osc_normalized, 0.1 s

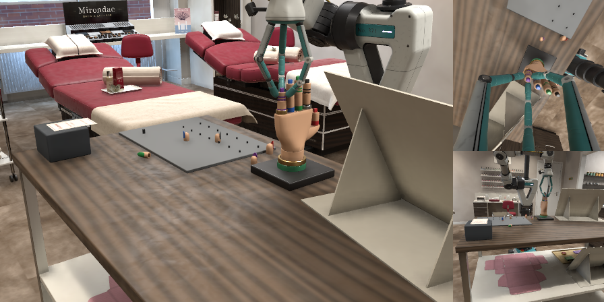R 462 36 1063, 2 0 -100, -98 20 -2, 18, tips 0 -17 198, 13 7 198, -13 7 199. Base. Camera 1196 757 1285, -59 -74 -33, -78 63 -2

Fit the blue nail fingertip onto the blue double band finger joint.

[0.000, 0.000, 0.000, 0.000, 0.000, 0.000, 0.72, 0.000, 0.000, 0.000, 0.007, 0.003, 0.000, -0.011, 0.009, 0.000, 0.000, 0.000, 0.000]
